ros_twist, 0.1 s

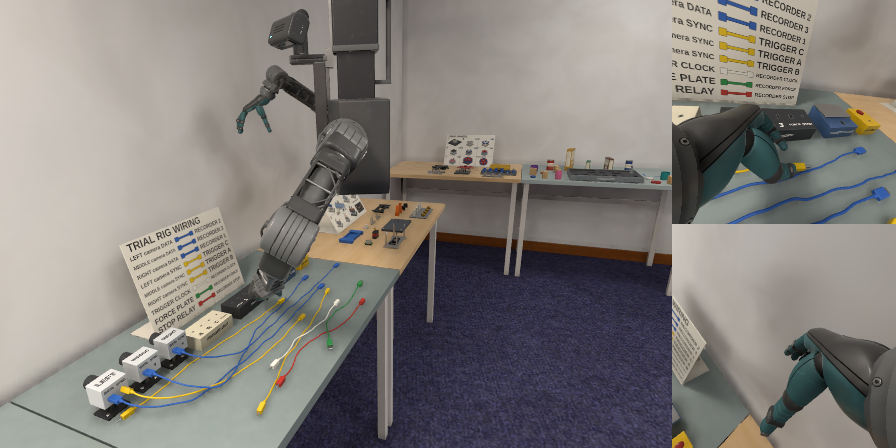R 399 -352 552, 0 0 -100, 100 0 0, 96, tips 15 -12 123, 21 106 124, 4 106 125, -13 107 122. L 289 87 57, -33 -65 -68, -91 40 5, 13, tips 15 -27 124, 16 -66 125, 6 -44 74, -10 -40 66. Base. Camera 24 1303 681, 4 -95 -30, -100 -3 -4

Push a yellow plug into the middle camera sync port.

right_twist: {linear: {x: 0.000, y: 0.000, z: 0.000}, angular: {x: 0.00, y: 0.00, z: 0.00}}
right_gripper: {position: 0.096}
right_thumb: {thumb_x: 0.000, thumb_y: 0.000, thumb_z: 0.000}
right_index: {index_x: 0.000, index_y: 0.000, index_z: 0.000}
right_middle: {middle_x: 0.000, middle_y: 0.000, middle_z: 0.000}
right_ring: {ring_x: 0.000, ring_y: 0.000, ring_z: 0.000}
left_twist: {linear: {x: -0.001, y: 0.010, z: -0.006}, angular: {x: 0.26, y: -0.36, z: -0.15}}
left_gripper: {position: 0.013}
left_thumb: {thumb_x: 0.000, thumb_y: 0.000, thumb_z: 0.000}
left_index: {index_x: 0.000, index_y: 0.000, index_z: 0.000}
left_middle: {middle_x: 0.000, middle_y: 0.000, middle_z: 0.000}
left_ring: {ring_x: 0.000, ring_y: 0.000, ring_z: 0.000}
cmd_vel: {linear: {x: 0.000, y: 0.000}, angular: {z: 0.00}}
